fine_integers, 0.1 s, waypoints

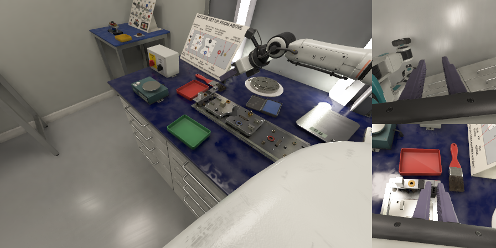R 558 -544 135, 70 3 -71, 4 -100 -1, 12. L 351 238 179, 0 0 -100, 100 -3 0, 35. Base. Head -34 46. Camera 137 -46 482, 57 -39 -72, -57 -82 0
55834,-54379,13471,-28884,-532,-11826,1243,35085,23820,17905,22464,21900,22,3510,0,0,0,-6010,7996

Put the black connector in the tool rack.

58583,-51845,12370,-28814,-698,-11858,884,35086,23830,17903,22400,22026,17,3510,-1,0,3,-5950,7996
